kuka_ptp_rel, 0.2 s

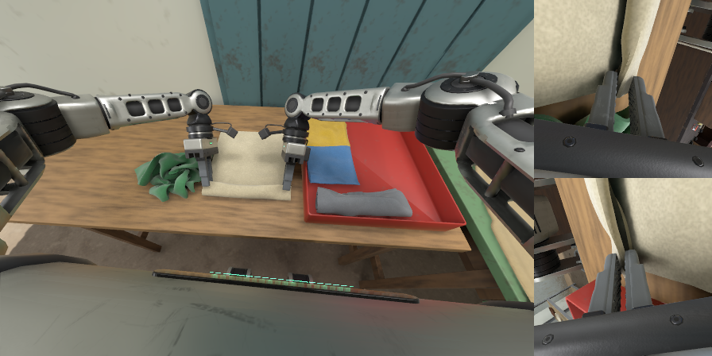R joints 80 7 -114 61 131 -89 -47, 364 -27 829, -69 8 -72, 72 6 -69, 7. L joints 72 37 -97 75 113 -99 -51, 358 201 829, -69 -11 -71, -72 1 69, 14. Torso joints 410. Base. Head 5 58. Camera 108 6 1269, 53 5 -85, 9 -100 0

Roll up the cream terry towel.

R: PTP_REL {A1 1.26, A2 -0.28, A3 0.45, A4 -0.77, A5 -0.94, A6 -0.20, A7 0.07}
R: GRIP(15.7)
L: PTP_REL {A1 1.19, A2 -0.23, A3 0.63, A4 -0.50, A5 -0.82, A6 -0.10, A7 -0.08}
